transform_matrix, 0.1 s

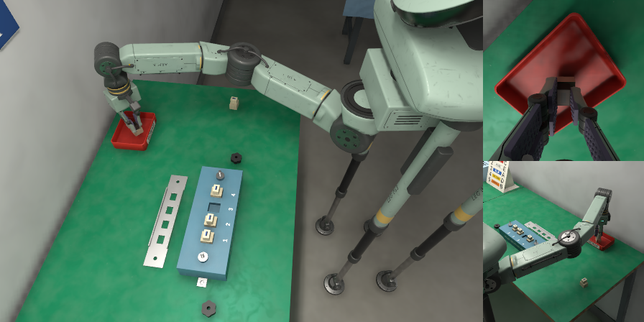R 881 -129 56, 0 0 -100, -74 -67 0, 15. Base. Camera 528 599 857, 1 -58 -81, -100 0 -2
matrix: 0.670 -0.742 -0.004 0.881 -0.742 -0.670 0.002 -0.129 -0.004 0.002 -1.000 0.056; gripper: 0.015
base: 0.000 0.000 0.000

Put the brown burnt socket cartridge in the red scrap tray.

matrix: 0.669 -0.743 -0.004 0.881 -0.743 -0.669 0.001 -0.129 -0.003 0.002 -1.000 0.047; gripper: 0.000
